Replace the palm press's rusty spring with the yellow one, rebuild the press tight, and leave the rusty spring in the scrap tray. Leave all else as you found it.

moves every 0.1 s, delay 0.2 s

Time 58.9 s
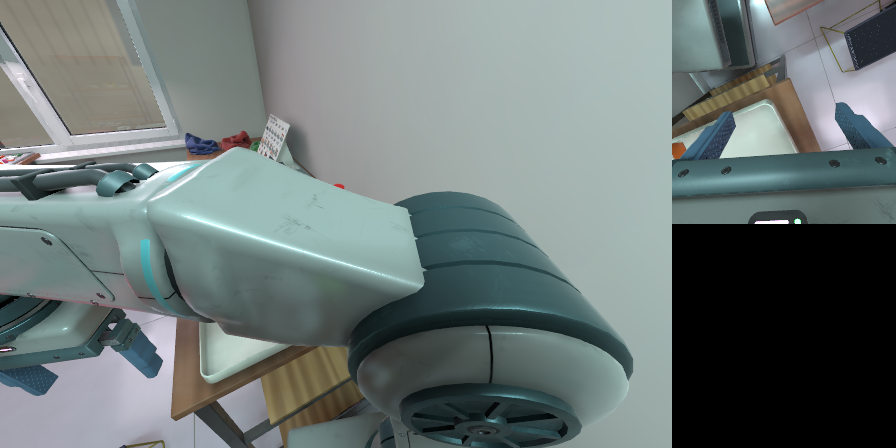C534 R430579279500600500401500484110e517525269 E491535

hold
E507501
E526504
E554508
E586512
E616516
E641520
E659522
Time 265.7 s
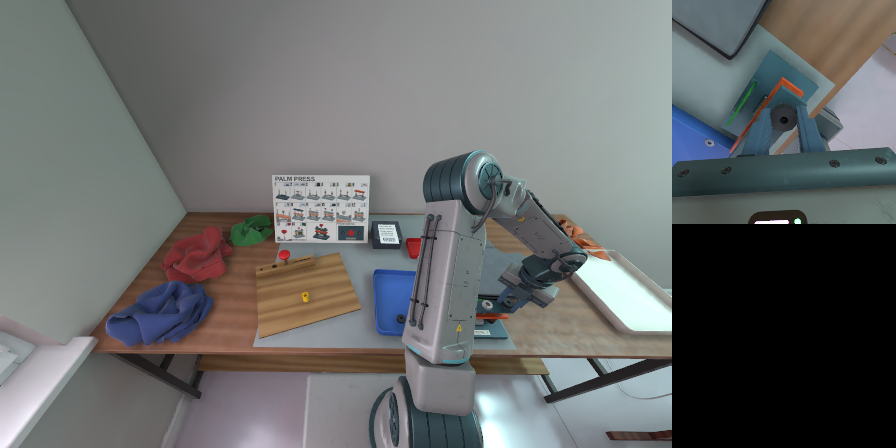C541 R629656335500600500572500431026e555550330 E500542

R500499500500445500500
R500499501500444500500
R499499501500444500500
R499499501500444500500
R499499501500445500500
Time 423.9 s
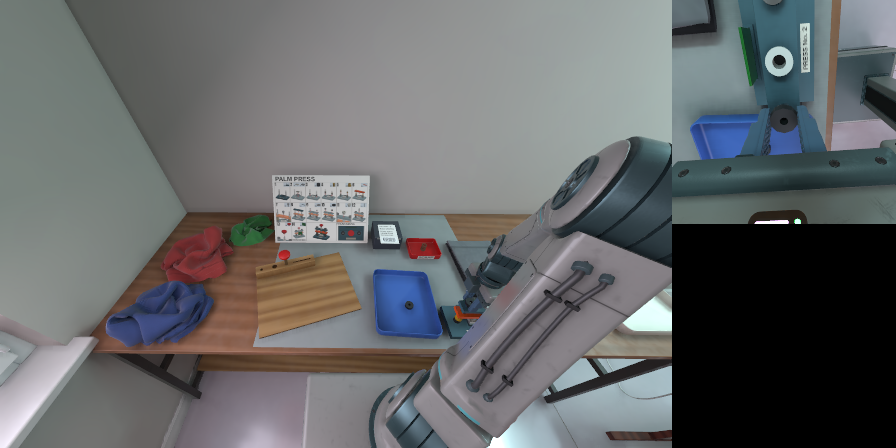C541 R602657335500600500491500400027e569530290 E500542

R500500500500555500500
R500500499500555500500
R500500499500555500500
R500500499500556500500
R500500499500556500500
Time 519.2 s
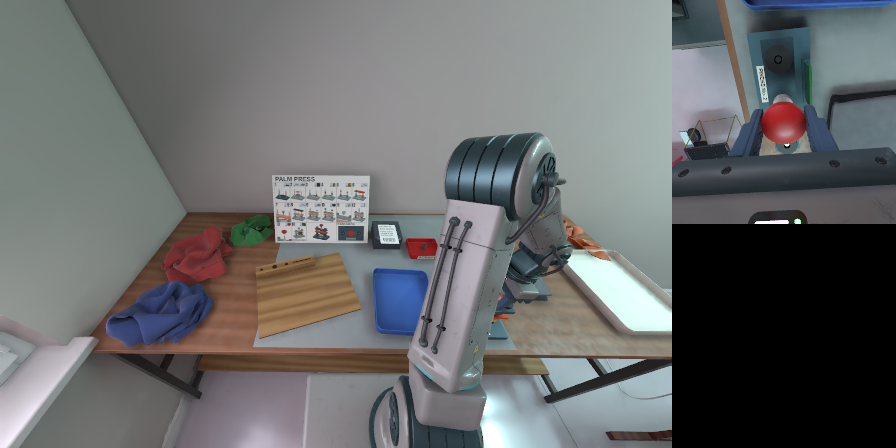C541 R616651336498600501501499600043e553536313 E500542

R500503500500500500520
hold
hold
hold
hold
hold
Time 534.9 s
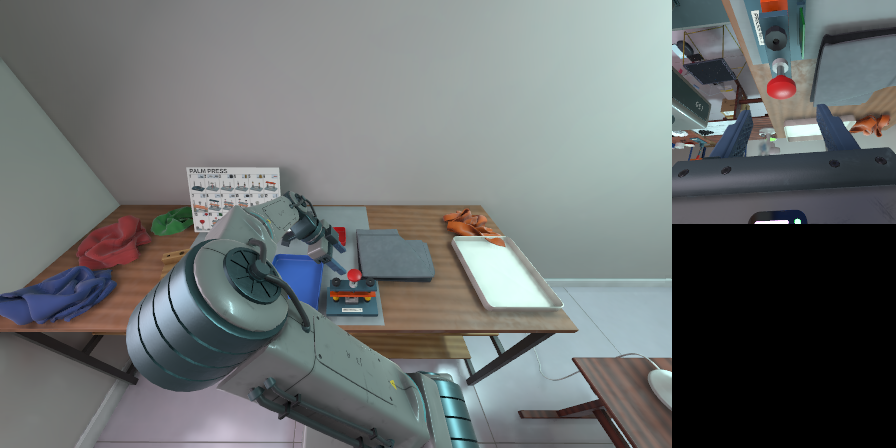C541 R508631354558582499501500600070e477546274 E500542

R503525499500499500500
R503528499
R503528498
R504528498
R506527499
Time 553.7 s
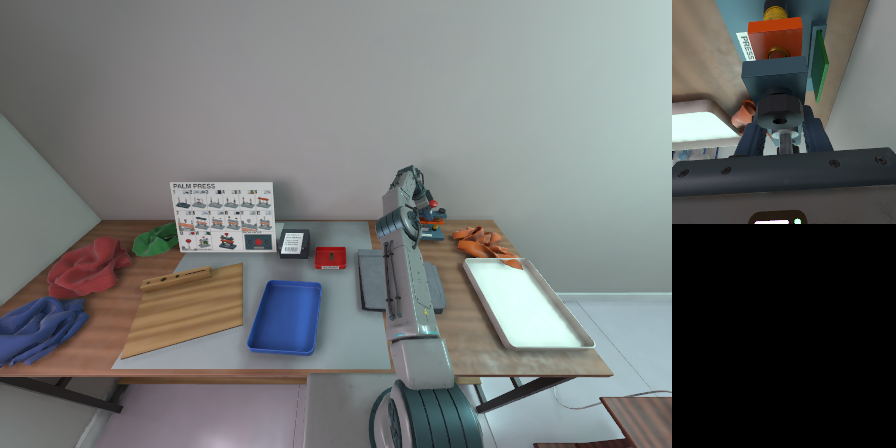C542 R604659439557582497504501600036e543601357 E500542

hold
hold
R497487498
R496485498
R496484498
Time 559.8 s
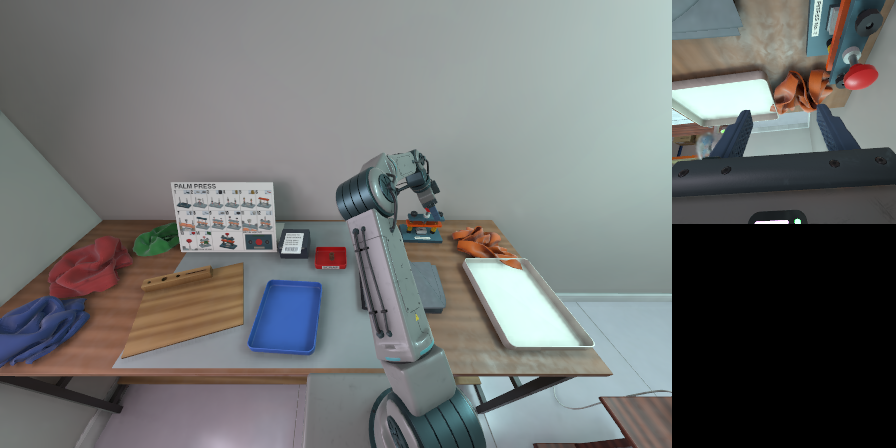C541 R593631413557582498504499600070e517563339 E500542

hold
hold
hold
R501502501
R501503502
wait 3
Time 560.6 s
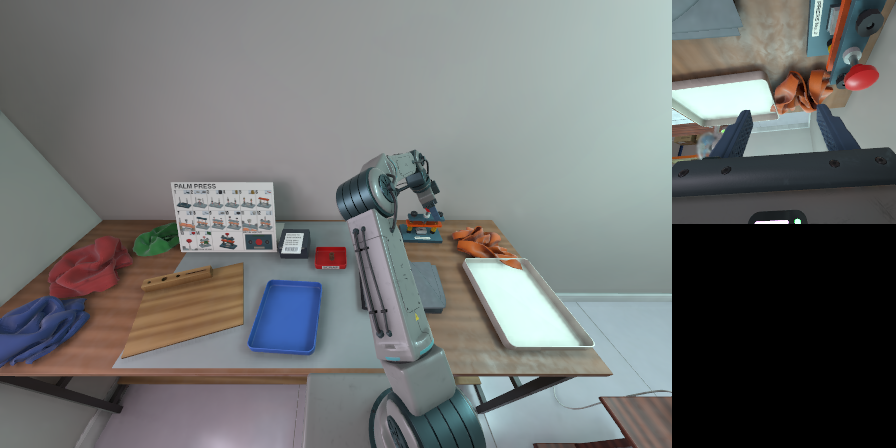C541 R593631413557582498504500600070e517564340 E500542

hold
hold
hold
hold
hold
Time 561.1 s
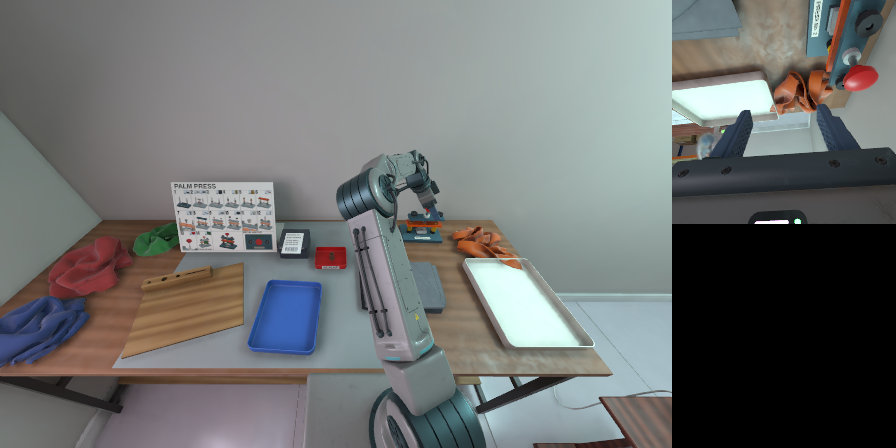C541 R593631413557582498504500600070e517564340 E500542

hold
hold
hold
hold
hold
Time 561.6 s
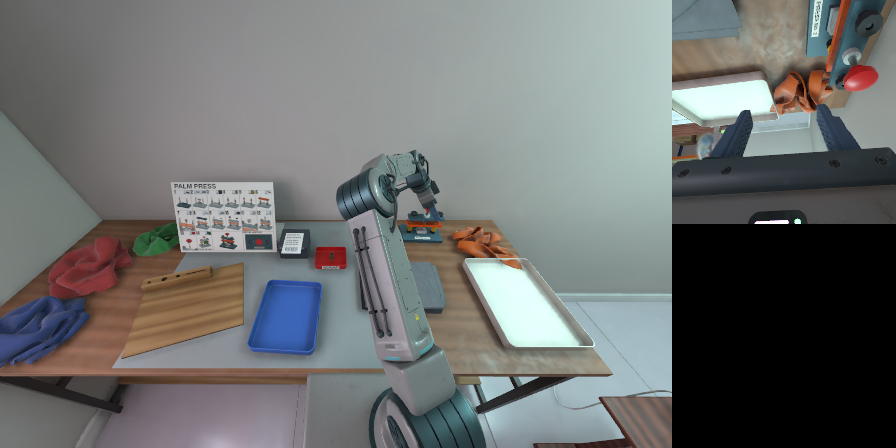C541 R593631413557582498504500600070e517564340 E500542

done
